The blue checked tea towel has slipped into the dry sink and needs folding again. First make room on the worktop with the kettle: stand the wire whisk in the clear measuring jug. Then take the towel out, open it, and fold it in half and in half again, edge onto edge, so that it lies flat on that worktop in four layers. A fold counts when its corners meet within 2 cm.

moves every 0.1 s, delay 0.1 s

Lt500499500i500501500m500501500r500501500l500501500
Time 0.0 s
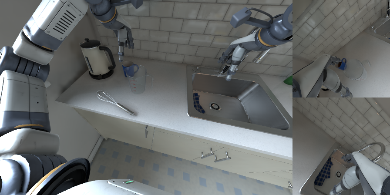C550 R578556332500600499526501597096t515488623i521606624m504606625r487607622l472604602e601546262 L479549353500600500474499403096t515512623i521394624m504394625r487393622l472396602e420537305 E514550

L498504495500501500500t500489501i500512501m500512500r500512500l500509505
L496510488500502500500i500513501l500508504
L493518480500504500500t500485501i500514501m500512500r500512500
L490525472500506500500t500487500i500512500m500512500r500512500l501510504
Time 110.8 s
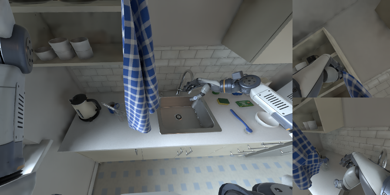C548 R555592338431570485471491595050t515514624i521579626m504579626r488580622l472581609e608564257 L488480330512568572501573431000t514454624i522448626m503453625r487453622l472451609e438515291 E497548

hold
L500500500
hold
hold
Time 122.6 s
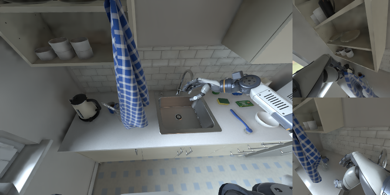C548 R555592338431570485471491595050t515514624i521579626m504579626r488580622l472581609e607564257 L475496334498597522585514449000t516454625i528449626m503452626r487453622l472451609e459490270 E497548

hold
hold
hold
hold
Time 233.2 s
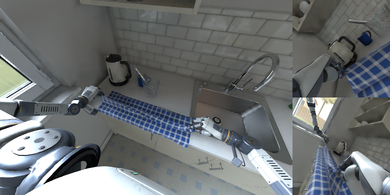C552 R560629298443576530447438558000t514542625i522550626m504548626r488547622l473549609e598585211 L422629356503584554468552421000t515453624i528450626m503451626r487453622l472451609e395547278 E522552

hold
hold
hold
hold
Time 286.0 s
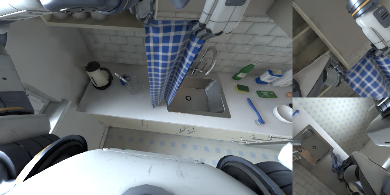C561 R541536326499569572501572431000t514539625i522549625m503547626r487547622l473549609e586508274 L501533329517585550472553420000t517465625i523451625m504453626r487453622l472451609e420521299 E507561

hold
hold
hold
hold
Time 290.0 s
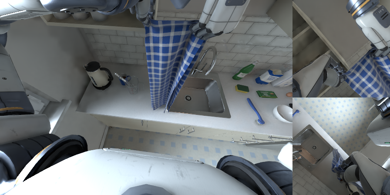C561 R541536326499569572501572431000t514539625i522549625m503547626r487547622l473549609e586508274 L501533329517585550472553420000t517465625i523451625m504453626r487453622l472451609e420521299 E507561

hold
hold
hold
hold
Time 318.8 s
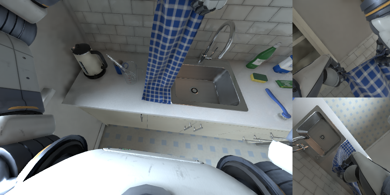C561 R550535361496558582503582442000t514539625i522549625m503548626r487547622l473549609e576510283 L512527370525581554466559427000t517464624i523451625m504453626r487453622l472451609e429523304 E507561

hold
hold
hold
hold
R500505502502500500500 L499505500504500498500
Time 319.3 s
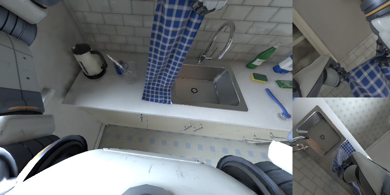C561 R550535361496558582503582442000t514539625i522549625m503548626r487547622l473549609e576510283 L512527370525581554466559427000t517464624i523451625m504453626r487453622l472451609e429523304 E507561

R499510504504501500500 L497511499509500496500
R499513505506501500500 L497515499512500494500
R499514506506500501500 L497516500513500494500
R499516507507500501500 L497518501514500494500
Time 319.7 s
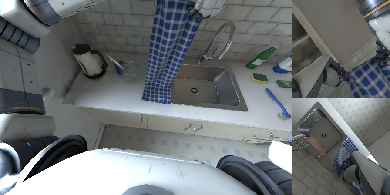C561 R550539363497552585502585448000t514539625i522550625m503548626r487547622l473549609e579512283 L511531370530571564470571436000t517464624i523451625m504453626r487453622l472451609e426528304 E507561

R499518509507501501500 L498520504514500494500
R499522514507501500500 L498523509512501494500
R499526518508501500500 L498526514510500495500
R499526520508501500500 L499527518508500496500
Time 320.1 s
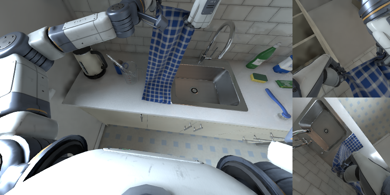C561 R549550369498541591501591459000t514539625i522550625m503548626r487547622l473549609e582518284 L510542374536553577478585452000t517464624i523451625m504453626r487453622l472451609e422546305 E507561

R500525521507501501500 L500526518507500497500e504525500
R500525521507501501500e496512507 L499526518507500497500
R500525521507501500500 L500526519506500498500
R500524521506502500500 L500525521504500498500
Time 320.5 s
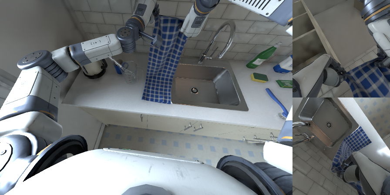C561 R549558378500532595500595468000t514539625i522550625m503548626r487547622l473549609e582522286 L510551381539544581481590460000t517464624i523451625m504453626r487453622l472451609e424554305 E507561

R500524522506502500500 L500524521503500499500
R500524523506501500500 L500524522
R501523522505501500500 L500523522
R501523522505501500500 L501522522e517511502
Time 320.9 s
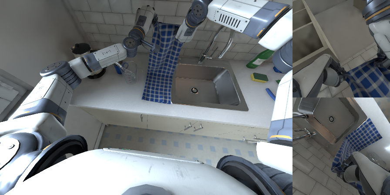C561 R550570389503523597500597477000t514539625i522550625m503548626r487547622l473549609e577530291 L510562392539541582482591463000t517464624i523451625m504453626r487453622l472451609e432565305 E507561

R500524523506501500500 L501523522e520510503
R500524522505502500500 L501523522e521510502
R500524522505502500500 L500524522e523508502
R500520520505501500500 L500520519
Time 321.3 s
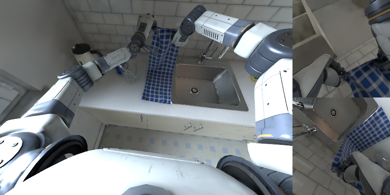C561 R550581399505516599500599484000t514539625i522550625m503548626r487547622l473549609e569539296 L511573402539541582482591463000t517464624i523451625m504453626r487453622l472451609e441569306 E507561

R501516516504501500500 L501516515
R500509508 L501509509
R500503502
hold
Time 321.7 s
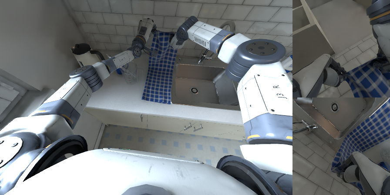C561 R550585403506512599500599488000t514539625i522550625m503548626r487547622l473549609e564543298 L511578407539541582482591463000t517464624i523451625m504453626r487453622l472451609e447569306 E507561

hold
hold
hold
hold
hold
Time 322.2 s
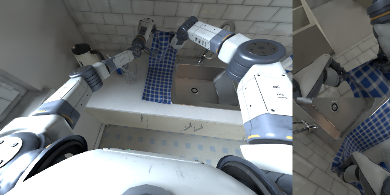C561 R550585403506512599500599488000t514539625i522550625m503548626r487547622l473549609e564543298 L511578407539541582482591463000t517464624i523451625m504453626r487453622l472451609e447569307 E507561

hold
hold
hold
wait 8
R498500490496500500500 L498501490498499500500
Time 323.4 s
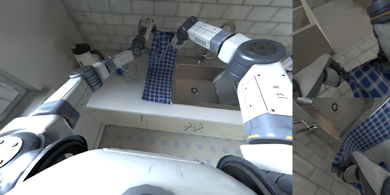C561 R550585403506512599500599488000t514539625i522550625m503548626r487547622l473549609e564543298 L511578407539541582482591463000t517464624i523451625m504453626r487453622l472451609e447569307 E507561

R497501480492500501500 L497502480495498501500
R496503474490500501500 L495505473494497503500
R496506471489499501500 L496509471494498504500
R496512473490500501500 L496516472493498503500e477499494
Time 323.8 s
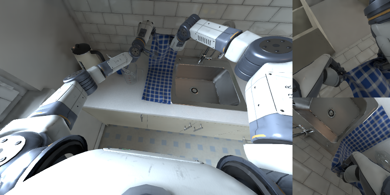C561 R549586394505524597498597476000t514539625i522550625m503548626r487547622l473549609e571540295 L509580397535548581481588456000t517464624i523451625m504453626r487453622l472451609e436573303 E507561

R496517475490500500500e509497495 L496520474493498503500
R496521476491500500500e506497497 L496523476494499503500
R497521478492501500500e504501499 L496524478495500502500
R496522479492501501500 L497524479495499502500
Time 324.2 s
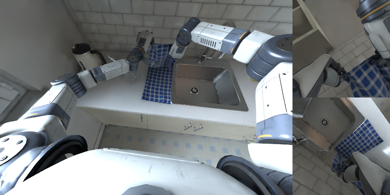C561 R547594383505537593498593463000t514539625i522549625m503548626r487547622l473549609e574539294 L507589386531556576479583448000t517464624i523451625m504453626r487453622l472451609e429574300 E507561

R496522479491501501500 L497523479495499502500
R497522478491500500500 L497525478494499502500
R497522478492500500500 L496524478494499502500
R496523478492501501500 L496524478495499502500
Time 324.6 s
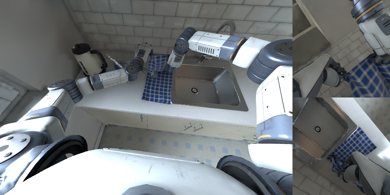C561 R545603375506548588497588453000t514539625i522549625m503548626r487547622l473549609e576541293 L506598377529562573477578442000t517464624i523451625m504453626r487453622l472451609e427577297 E507561

R496522479492501501500 L497524478495499502500
R496522479493501500500 L497524478495499502500e494505493
R496522479493501500500 L496524478495500502500e494504494
R497521479493501501500 L496524478495500502500
